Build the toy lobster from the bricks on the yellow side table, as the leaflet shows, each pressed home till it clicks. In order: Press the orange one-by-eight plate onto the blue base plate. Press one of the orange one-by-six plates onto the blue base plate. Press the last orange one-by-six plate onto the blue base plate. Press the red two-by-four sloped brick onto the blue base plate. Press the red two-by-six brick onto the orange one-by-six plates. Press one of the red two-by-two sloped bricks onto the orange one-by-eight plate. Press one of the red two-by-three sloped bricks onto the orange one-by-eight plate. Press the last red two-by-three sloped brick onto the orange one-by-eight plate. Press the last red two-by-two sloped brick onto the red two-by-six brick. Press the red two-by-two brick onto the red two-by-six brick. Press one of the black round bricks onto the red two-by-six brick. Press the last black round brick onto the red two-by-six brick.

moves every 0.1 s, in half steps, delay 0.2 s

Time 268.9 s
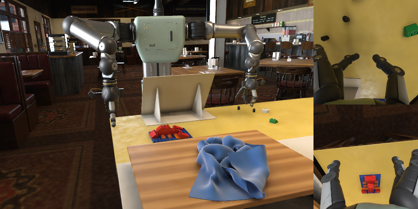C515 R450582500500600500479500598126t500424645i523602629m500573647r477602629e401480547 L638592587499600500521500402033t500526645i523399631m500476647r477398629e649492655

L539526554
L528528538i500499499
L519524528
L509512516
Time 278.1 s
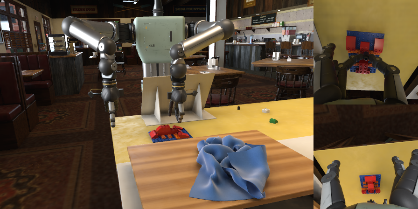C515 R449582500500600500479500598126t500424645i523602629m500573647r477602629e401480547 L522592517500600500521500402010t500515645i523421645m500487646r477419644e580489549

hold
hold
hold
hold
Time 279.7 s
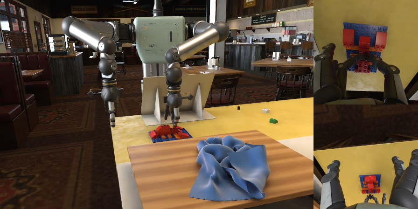C515 R449582500500600500479500598126t500424645i523602629m500573647r477602629e401480547 L520595517500600500521500402010t500515645i523421645m500487646r477419644e578491549

L502510500
L502506502
hold
hold
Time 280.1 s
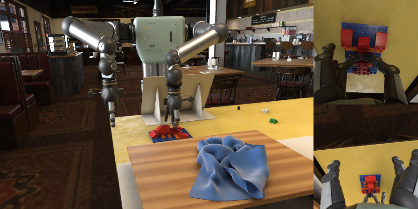C515 R449582500500600500479500598126t500424645i523602629m500573647r477602629e401480547 L520598516500600500521500402010t500515645i523421645m500487646r477419644e577493549

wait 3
L500500502
L502502502
L502502502
hold
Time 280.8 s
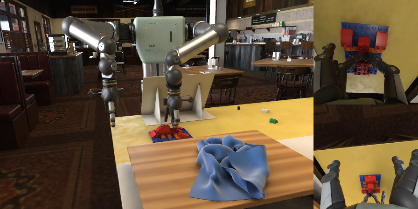C515 R449582500500600500479500598126t500424645i523602629m500573647r477602629e401480547 L520598516500600500521500402010t500515645i523421645m500487646r477419644e577493549

L502500502
L502500502
L502500502
L502502502
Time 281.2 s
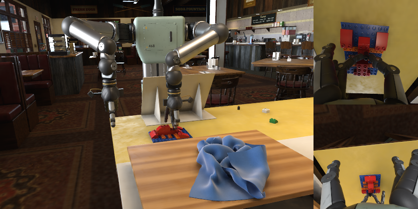C515 R449582500500600500479500598126t500424645i523602629m500573647r477602629e401480547 L520599516500600500521500402010t500515645i523421645m500487646r477419644e577493549

hold
L502502502
hold
L502498502
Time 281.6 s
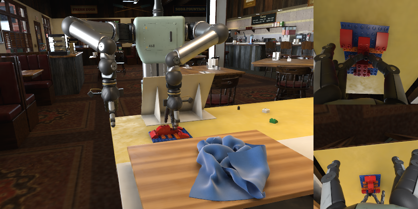C515 R449582500500600500479500598126t500424645i523602629m500573647r477602629e401480547 L520599516500600500521500402010t500515645i523421645m500487646r477419644e577494549

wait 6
L502500502
L502504502
L502506502
L502506502
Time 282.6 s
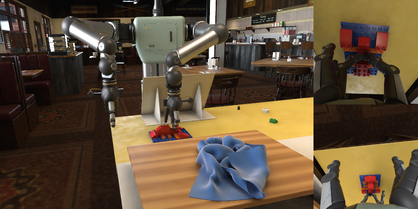C515 R449582500500600500479500598126t500424645i523602629m500573647r477602629e401480547 L520599516500600500521500402010t500515645i523421645m500487646r477419644e577494549

hold
L502504502
L502506502
hold
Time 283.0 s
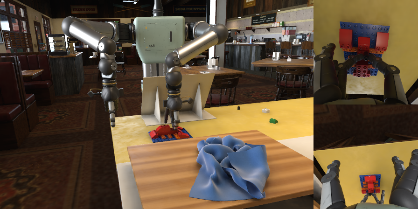C515 R449582500500600500479500598126t500424645i523602629m500573647r477602629e401480547 L520600516500600500521500402010t500515645i523421645m500488646r477419644e577494549

hold
hold
L502506502
Lt500492497i500501500m500510497r500501500
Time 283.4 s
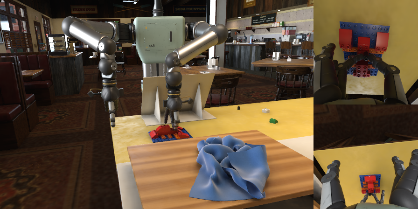C515 R449582500500600500479500598126t500424645i523602629m500573647r477602629e401480547 L520600516500600500521500402010t500515645i523421645m500488646r477419644e577494549

hold
hold
Lr500502501
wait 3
L502510502
hold
hold
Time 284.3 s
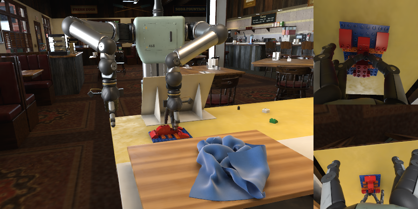C515 R449582500500600500479500598126t500424645i523602629m500573647r477602629e401480547 L520600516500600500521500402010t500515645i523423645m500488646r477422645e577494549

L501512504
hold
hold
hold
L502512502
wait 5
L504510503t500494498m500507499
L504506503t500498500m500502500
L504504503t500501500m500499500
L503502505
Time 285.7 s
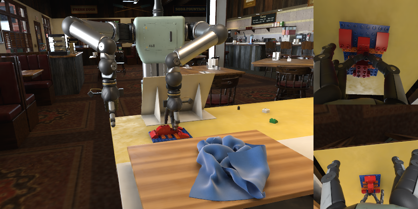C515 R449582500500600500479500598126t500424645i523602629m500573647r477602629e401480547 L520600516500600500521500402010t500515644i523423645m500488646r477422645e577494549

Lt500501500m500499500
L501500504t500501500
L502496502t500503500m500496501
L502490502t500504500m500495501
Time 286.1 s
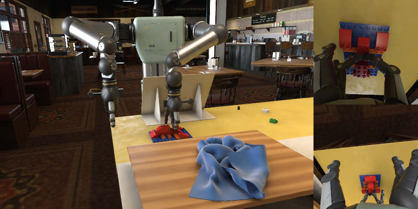C515 R449582500500600500479500598126t500424645i523602629m500573647r477602629e401480547 L520600516500600500521500402012t500517645i523423645m500487645r477422645e577494549

L502482502t500503499
L502478502i500491495r500491495
L502480502t500501500i500486492r500486492
L500484502i500486492m500499500r500481488
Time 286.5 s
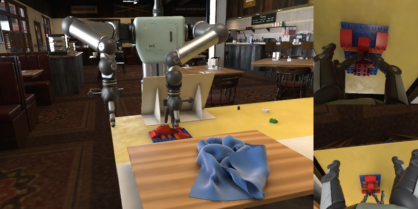C515 R449582500500600500479500598126t500424645i523602629m500573647r477602629e401480547 L520597516500600500521500402020t500520645i523422645m500483646r477422645e578493549

L500490502i500487492r500485490
Li500490493r500489492
Li500491494r500493494
Li500493494
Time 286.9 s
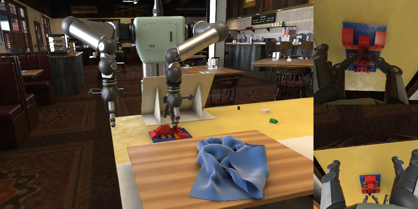C515 R449582500500600500479500598126t500424645i523602629m500573647r477602629e401480547 L520595516500600500521500402021t500521645i523407636m500482646r477403634e578491549

Lt500499500i500495496r500497497
L504498503t500495500m500504500
hold
L504498503
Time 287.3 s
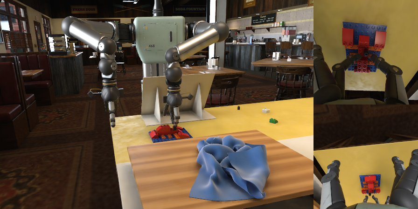C515 R449582500500600500479500598126t500424645i523602629m500573647r477602629e401480547 L520595516500600500521500402021t500521645i523398630m500482646r477398629e578491549

Lt500495500m500504500
Lt500495500m500504500
hold
Lt500495500m500504500
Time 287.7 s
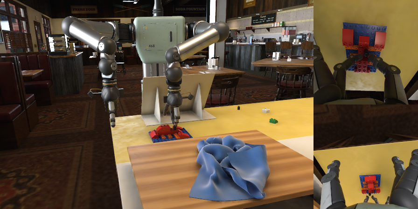C515 R449582500500600500479500598126t500424645i523602629m500573647r477602629e401480547 L520595516500600500521500402012t500516645i523397629m500486646r477398629e578491549

Lt500495500m500504500
hold
Lt500495500m500504500
Lt500496500m500504500
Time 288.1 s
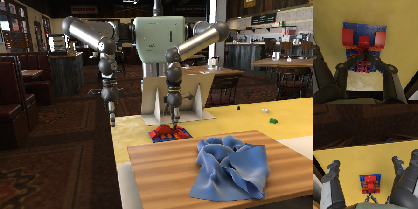C515 R449582500500600500479500598126t500424645i523602629m500573647r477602629e401480547 L520595516500600500521500402002t500510645i523397629m500490646r477398629e578491549

Lm500504500
Lt500498499m500503499r500500501
L504498503t500493497i500504503m500510496r500502502
Lt500489495i500506505m500517492r500505504
Lt500487494i500506505m500519490r500506505
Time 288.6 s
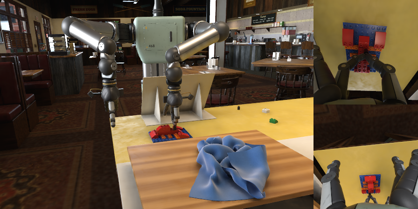C515 R449582500500600500479500598126t500424645i523602629m500573647r477602629e401480547 L520595516500600500521500402000t500508645i523397629m500493647r477397629e578491549

Lt500487494i500506505m500519490r500506505
Li500506505r500506505
Li500507505r500506505
Li500507504r500507505
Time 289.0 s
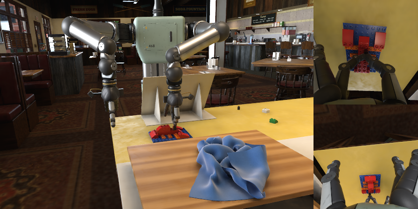C515 R449582500500600500479500598126t500424645i523602629m500573647r477602629e401480547 L520595516500600500521500402000t500506645i523404635m500494646r477403634e578491549

L502500502i500506504r500507504
L502504502i500507504r500507504
L502506502i500507504r500507504
L502508502i500505503r500507504
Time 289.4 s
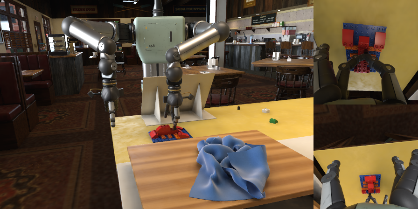C515 R449582500500600500479500598126t500424645i523602629m500573647r477602629e401480547 L520595516500600500521500402000t500506645i523412640m500494646r477412640e578492549

L501510504i500504502r500506503
Li500503501
Lr500503501
Li500503501r500503501
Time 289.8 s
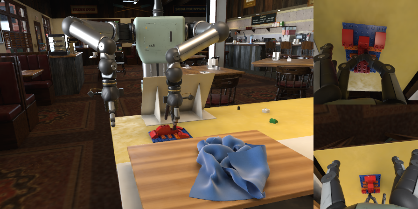C515 R449582500500600500479500598126t500424645i523602629m500573647r477602629e401480547 L520595516500600500521500402000t500505644i523418644m500494646r477419644e578492549

hold
Li500502501
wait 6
L502508502
hold
hold
hold
L502504502
L502496502
L502488502
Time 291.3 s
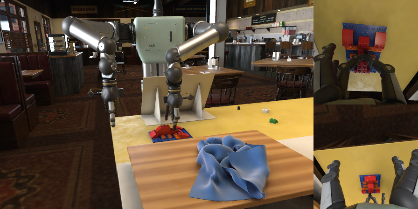C515 R449582500500600500479500598126t500424645i523602629m500573647r477602629e401480547 L520595516500600500521500402000t500505644i523422645m500494646r477422645e578492549

L501482504
L501486504
hold
hold
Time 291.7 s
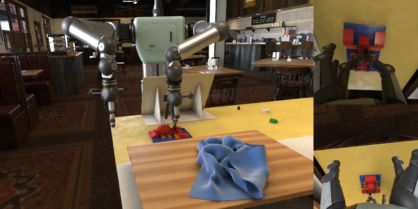C515 R449582500500600500479500598126t500424645i523602629m500573647r477602629e401480547 L520593516500600500521500402000t500506644i523422645m500494646r477422645e579490549

hold
L513484505t500491495i500498499m500516492r500498499
L531470508500502500500t500502498i500488494m500503496r500489494
L560474517500504500500t500515500i500480488m500489499r500484491
L586488528500506500500t500518500i500482488m500483500r500481488
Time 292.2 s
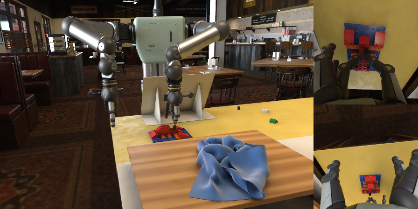C515 R449582500500600500479500598126t500424645i523602629m500573647r477602629e401480547 L522591517500600500521500402000t500506644i523422645m500494646r477422645e582488550

L598496532500508502500t500516501i500485489m500484502r500483488
L596498532500508502500i500491493
L597498534500508500500e580488539
L593494534500508500500
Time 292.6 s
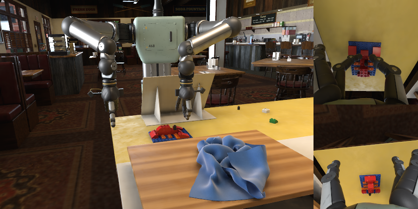C515 R449582500500600500479500598126t500424645i523602629m500573647r477602629e401480547 L540588522499600500516500401024t500522645i523401632m500479646r477401632e601486556

L592494540500508500500
L591496545500508500500
L592502552502510498500
L590504553502510498500e568494561
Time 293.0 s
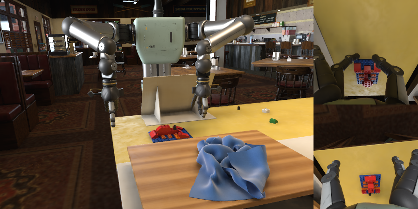C515 R449582500500600500479500598126t500424645i523602629m500573647r477602629e401480547 L560587530499600499510499401030t500525645i523397629m500477647r477398629e619484567

L588504551500508500500
L589504549500508500500
L590506551500508500500
L588504551500508500500e550498579
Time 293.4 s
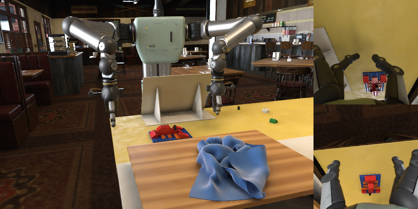C515 R449582500500600500479500598126t500424645i523602629m500573647r477602629e401480547 L580588541499600500503500400030t500525645i523397629m500477647r477398629e634483583

L586504553500510498500
L588502551500510498500
L586504553500508500500
L579504555500508500500
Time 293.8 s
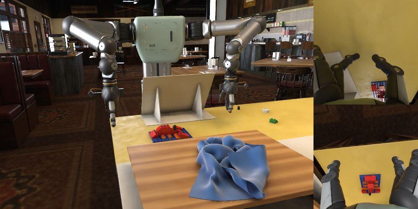C515 R449582500500600500479500598126t500424645i523602629m500573647r477602629e401480547 L600590552499600500496500400030t500525645i523397629m500477647r477398629e645484602

L568504570500510498500
L554502581500510498500
L547502586500510500500
L547502588500510500500
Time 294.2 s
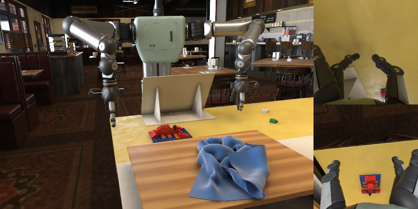C515 R450582500500600500479500598126t500424645i523602629m500573647r477602629e401480547 L616591565499600500489500401030t500525645i523397629m500477647r477398629e651487625

L544504592500510500500
L542504593500510500500
L538504592500510498500
L532508591500510498500e476502597
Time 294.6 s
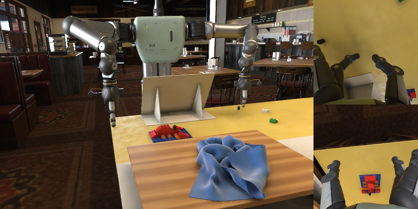C515 R450582500500600500479500598126t500424645i523602629m500573647r477602629e401480547 L626592584499600500481500402030t500525645i523397629m500477647r477398629e650492651

L522512592500510500500e472484582
L511516594502510500500
L503520584500510498500
L500526567500508500500e474494552
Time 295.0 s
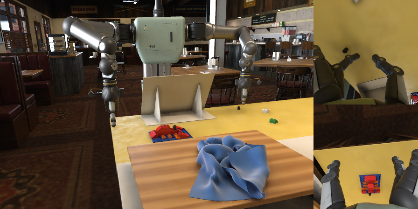C515 R450582500500600500479500598126t500424645i523602629m500573647r477602629e401481547 L633594604499600500474500404030t500525645i523397629m500477647r477398629e644490671

L499528547500504500500
L498526524
L498518512
hold
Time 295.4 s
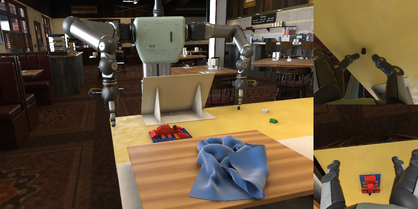C515 R449582500500600500479500598126t500424645i523602629m500573647r477602629e401480547 L633600617499600500469500405030t500525645i523397629m500477647r477398629e640489679

hold
hold
hold
hold
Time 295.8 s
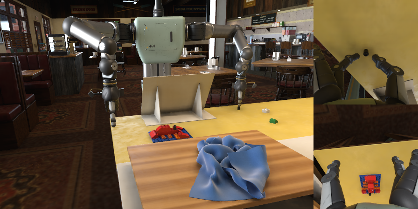C515 R450582500500600500479500598126t500424645i523602629m500573647r477602629e401480547 L633602618499600500469500405030t500525645i523397629m500477647r477398629e640489679

L496498499
hold
L496498501
hold
hold
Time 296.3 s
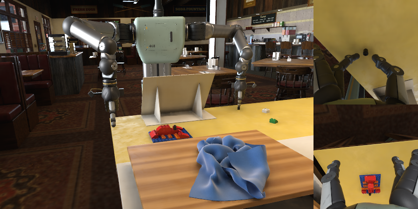C515 R450582500500600500479500598126t500424645i523602629m500573647r477602629e401480547 L633601617499600500469500405030t500525645i523397629m500477647r477398629e640489679

L498504502
L498508502
L498512502
L497514504
